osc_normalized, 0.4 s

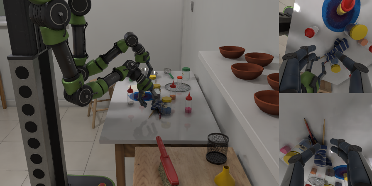R 447 149 65, 18 10 -98, -98 14 -17, 25, tips 0 -22 146, 12 20 147, -12 21 147. L 403 290 174, 1 -11 -99, 88 46 -5, 50, tips 0 34 145, 12 -33 147, -12 -33 146. Base. Camera 507 -1347 728, -7 93 -37, 100 7 -1

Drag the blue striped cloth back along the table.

[0.050, 0.139, -0.060, 0.007, -0.079, -0.007, 0.60, 0.000, 0.000, 0.000, 0.000, 0.000, 0.000, 0.000, 0.000, 0.000, -0.057, 0.074, 0.064, -0.053, 0.007, 0.086, 0.20, 0.000, 0.000, 0.000, 0.000, 0.000, 0.000, 0.000, 0.000, 0.000, 0.000, 0.000, 0.000]
